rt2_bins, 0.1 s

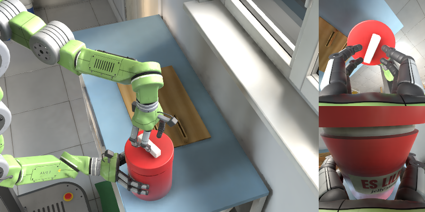R 430 -244 86, 93 -36 -11, -36 -93 0, 126, tips 18 -79 143, 18 76 145, -18 75 145, -18 -79 144. L 442 -249 249, 0 0 -100, -79 -61 0, 44, tips 18 30 147, 18 -30 146, -18 -30 147, -18 30 146. Base. Camera 213 -939 1169, 25 64 -73, 93 -37 -1

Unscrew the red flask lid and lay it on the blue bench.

0 128 128 128 128 128 128 4 128 128 128 128 128 128 128 128 128 128 128 128 128 128 121 128 128 111 167 128 128 128 128 128 128 128 128 128 128 128 128 128 128 128
